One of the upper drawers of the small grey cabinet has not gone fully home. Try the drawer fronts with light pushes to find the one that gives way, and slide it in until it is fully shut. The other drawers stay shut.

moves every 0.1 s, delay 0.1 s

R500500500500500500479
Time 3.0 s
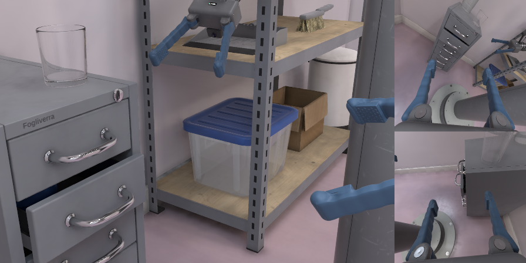C521 R490551465459557429412496547124e582462519 L533551363430540559544459580124e646486355

R501502496500502500500
R503506491500504500460
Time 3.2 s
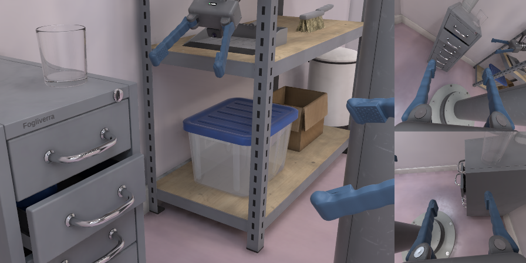C521 R490551465459557429412496547124e582462519 L533551363430540559544459580124e646486355

R504511480500508499460
R505515470500512499460
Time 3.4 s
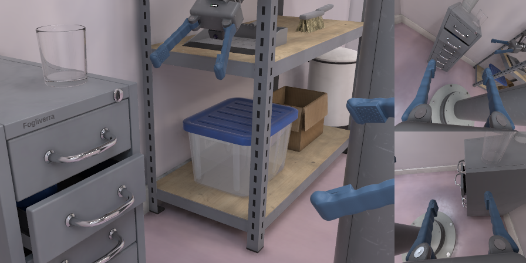C521 R490552463458557430413497550124e583463518 L533551363430540559544459580124e646486355

R504514470500512498500e514508470
R503509480e506502489
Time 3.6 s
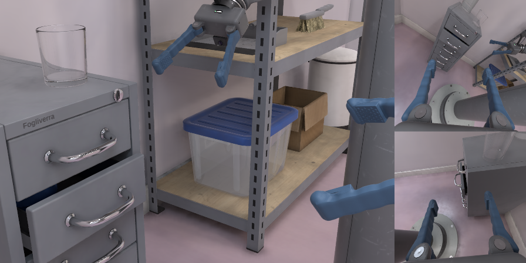C521 R491555458453557433417497555124e585464513 L533551363430540559544459580124e646486355

R501504492500503499462e496497511
R501506488500505499464e496499508
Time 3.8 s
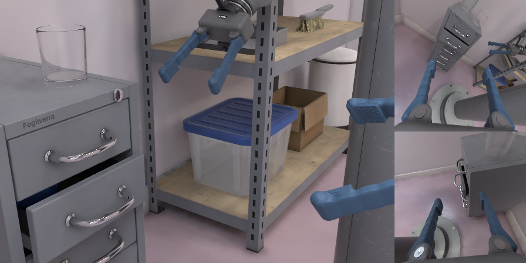C521 R491556455451558435419498559086e587465509 L533551363430540559544459580124e646486355

R500513470500511499500e501506489
R500515462500513499500e503510480
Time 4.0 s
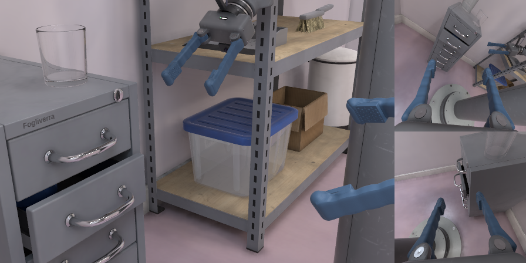C521 R492557453449558436421499561077e586465511 L533551363430540559544459580124e646486355

R500511472501510499500e499507490
R500505488e493501508
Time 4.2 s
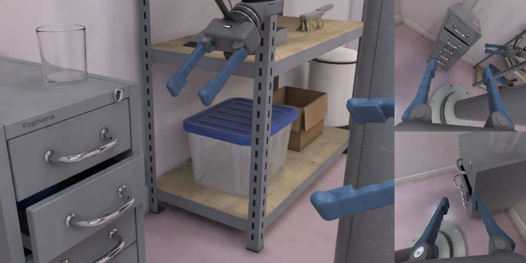C521 R492560446445558440426499567062e587466508 L533551363430540559544459580124e646486355

R500504492501504499480e490500514
R498507483500506499500e484505513
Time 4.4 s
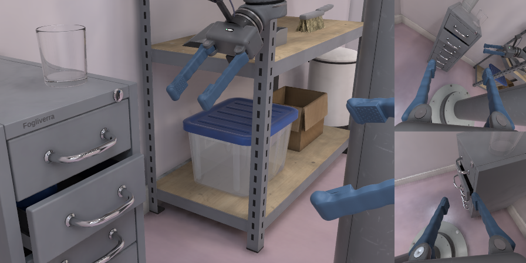C521 R492561445443559442428499569056e586467508 L533551363430540559544459580124e646486355

R496510471499510499500e468512519
R494513462500514499479e462520512
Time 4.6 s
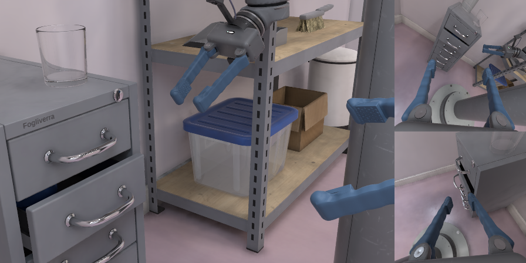C521 R491562442442559445431499572042e584467510 L533551363430540559544459580124e646486355

R493517456501518498500
R490521450501520497474
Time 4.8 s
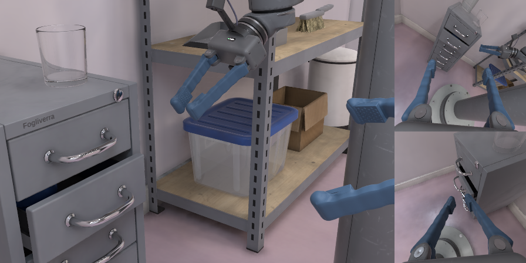C521 R490564435437559449437500577021e578470513 L533551363430540559544459580124e646486355

R486524445501522496500
R481526444501522496500e489534425
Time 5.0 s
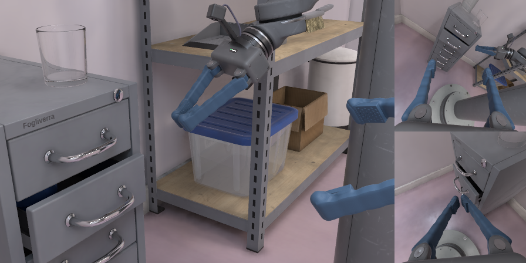C521 R488567427433560457447500585000e575475507 L533551363430540559544459580124e646486355

R476529446501523496500e473534430
R471530453501522496500e456533441
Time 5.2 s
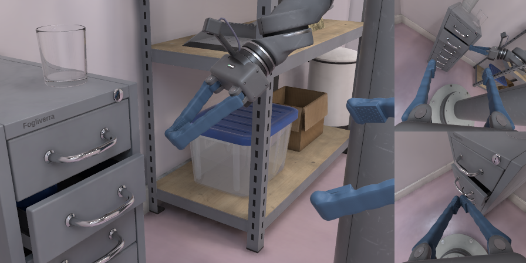C521 R485572417429562466458501591000e575481495 L533551363430540559544459580124e646486355

R466528466501520496500e452528449
R464525480501518496500e458520455
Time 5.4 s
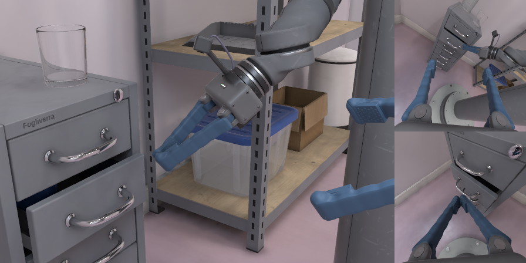C521 R479578408426563478472501596000e564489480 L533551363430540559544459580124e646486355

R467520494501515497500e469512464
R473515503501512497500e478508474
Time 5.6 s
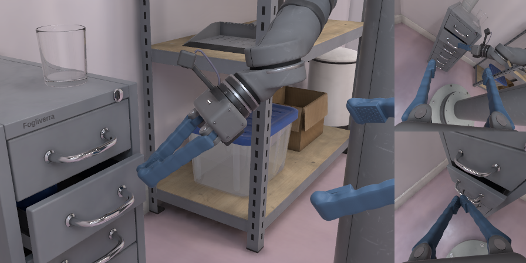C521 R473582406425565485482501598000e558492473 L533551363430540559544459580124e646486355

R480511507501509498500
R487507507500506498500
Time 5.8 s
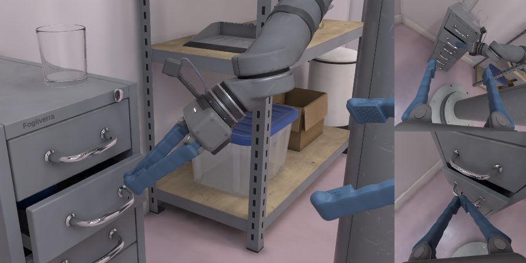C521 R470583407425565489486501599000e556492471 L533551363430540559544459580124e646486355

R493504504500504499500
hold
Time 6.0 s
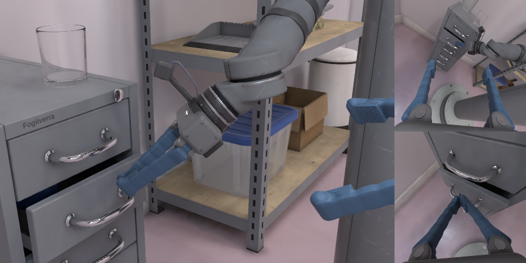C521 R468585408425566492490501599000e554493469 L533551363430540559544459580124e646486355

hold
hold
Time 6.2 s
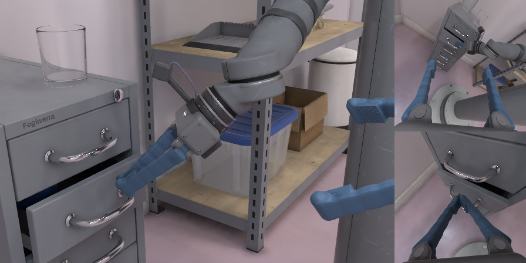C521 R467585408425566493491501600000e554493469 L533551363430540559544459580124e646486355

R496503504
R493506508
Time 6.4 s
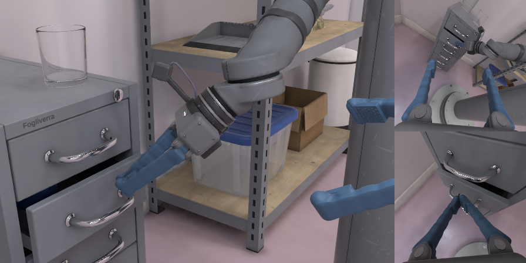C521 R467585408425566493491501600000e554493468 L533551363430540559544459580124e646486355

R490508511
R489507511
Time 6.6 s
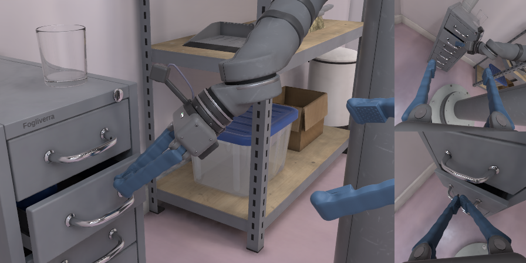C521 R466586409425566493491501600000e553493469 L533551363430540559544459580124e646486355

R491505509
R492503507
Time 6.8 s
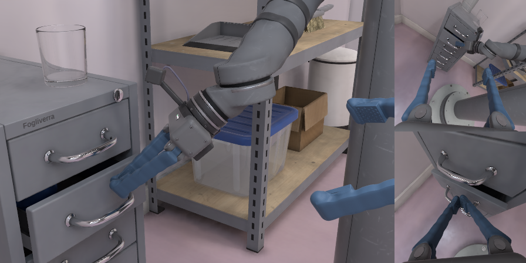C521 R464587412425566493491501600000e551494470 L533551363430540559544459580124e646486355

R494501506
R493501506
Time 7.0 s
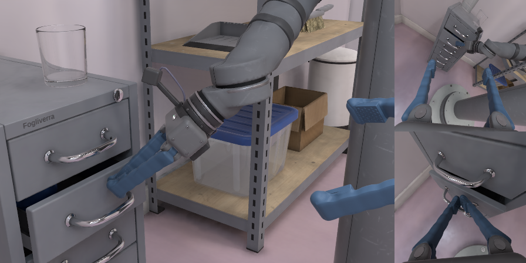C521 R463588412425566493491501600000e551494470 L533551363430540559544459580124e646486355

R493500506
R492500506
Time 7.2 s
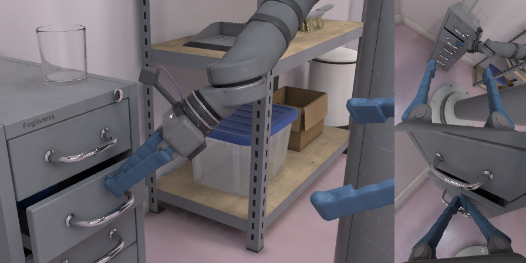C521 R462588413425566493491501600000e550494471 L533551363430540559544459580124e646486355

R490500507
R489500508
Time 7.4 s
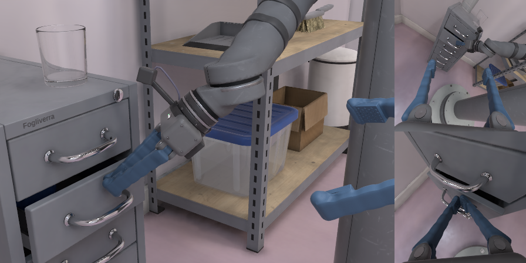C521 R461588414426566492491501600000e550494471 L533551363430540559544459580124e646486355

R490500508
R490500507
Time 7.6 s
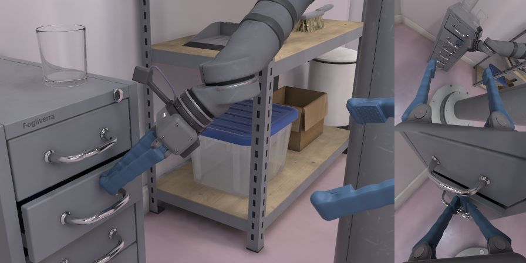C521 R459588415426566492491501600000e548494472 L533551363430540559544459580124e646486355

R490499507
R490499507
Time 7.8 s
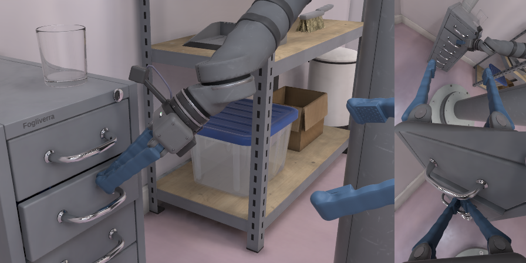C521 R457588417426566493491501600000e548494473 L533551363430540559544459580124e646486355

R492499506
R494500504
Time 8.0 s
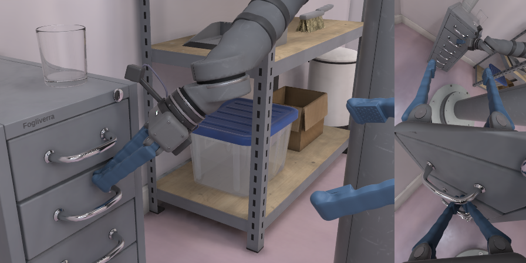C521 R456588417426566493491501600000e547494473 L533551363430540559544459580124e646486355

R496500503
hold
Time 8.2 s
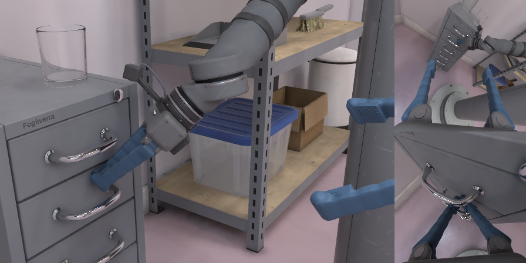C521 R456588418426566492491501600000e547494474 L533551363430540559544459580124e646486355

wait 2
R502497499
R508494495500500500521
R519489489
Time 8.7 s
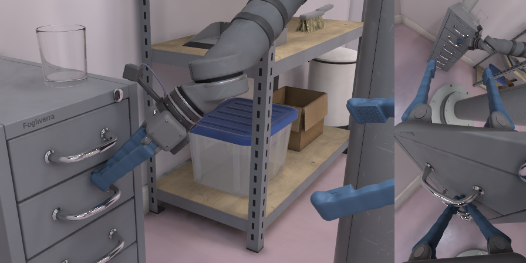C521 R456588418426566492491501600000e547494474 L533551363430540559544459580124e646486355

R532484483500500500540
R543478480500500500540e534492499
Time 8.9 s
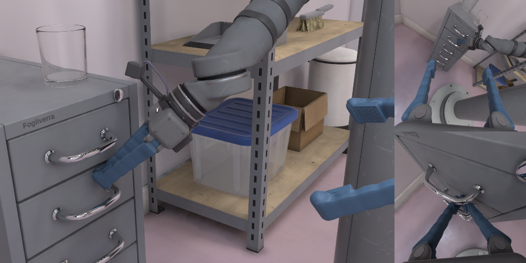C521 R458586417426566492491501600000e549494474 L533551363430540559544459580124e646486355

R549472479500500501540e532491506
R549471484500500501540e527491513
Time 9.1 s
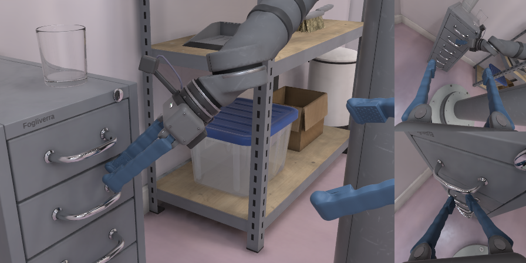C521 R464583413426567492491501600039e555493473 L533551363430540559544459580124e646486355

R544473488500500501540e519493517
R535479493500500500540e515494514
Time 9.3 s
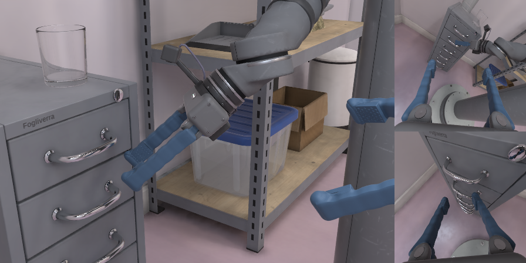C521 R475577410426566492490501600087e561490477 L533551363430540559544459580124e646486355

R525484496500500500530e513495509
R515490497e509496504
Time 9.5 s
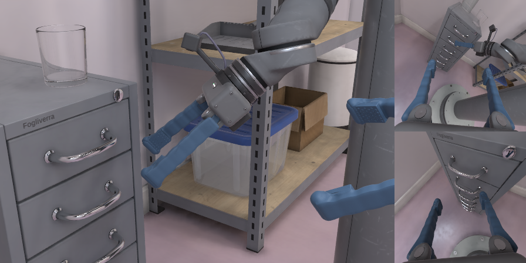C521 R480573409426566492490501600121e563489479 L533551363430540559544459580124e646486355

hold
hold
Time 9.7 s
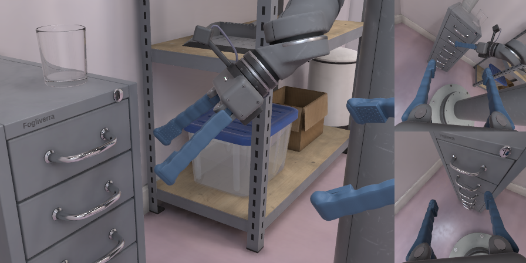C521 R483572409426566492490501600124e564489479 L533551363430540559544459580124e646486355

hold
hold
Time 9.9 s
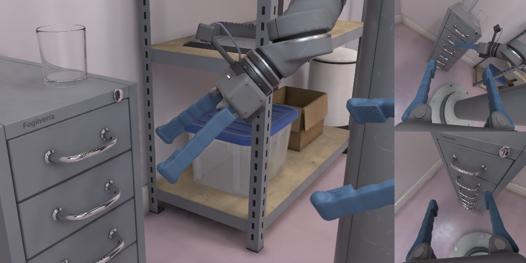C521 R483571408426566492490501600124e565489479 L533551363430540559544459580124e646486355

hold
hold
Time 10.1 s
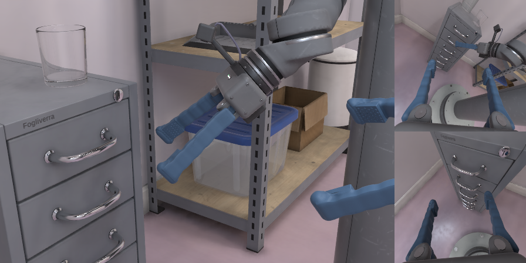C521 R483571408426566492490501600124e565489479 L533551363430540559544459580124e646486355

hold
hold
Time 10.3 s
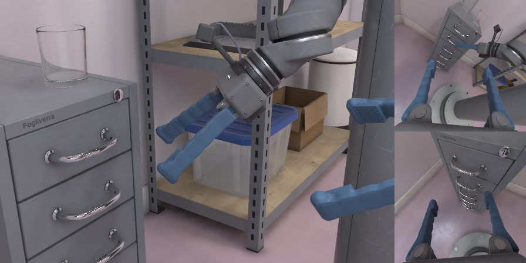C521 R483571408425566492490501600124e565489479 L533551363430540559544459580124e646486355

hold
hold
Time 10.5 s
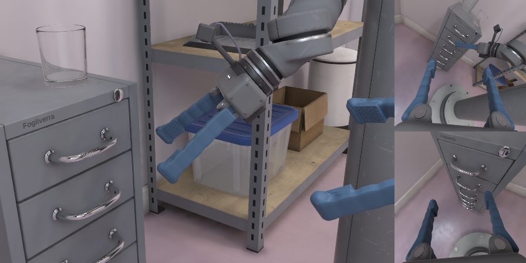C521 R483571408425566492490501600124e565489479 L533551363430540559544459580124e646486355

done
